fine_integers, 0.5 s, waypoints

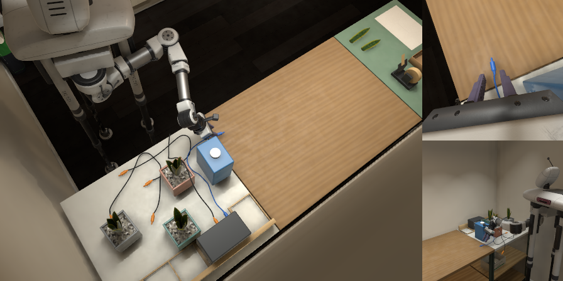R 468 435 60, -2 53 -85, 99 10 3, 32. Base. Camera 1112 162 1465, -39 16 -91, 31 95 4
46770,43538,6001,-18033,-20056,-5496,3163,0,0,0

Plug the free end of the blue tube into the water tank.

46809,46466,1639,-18016,-20076,-5607,3163,8,5,0
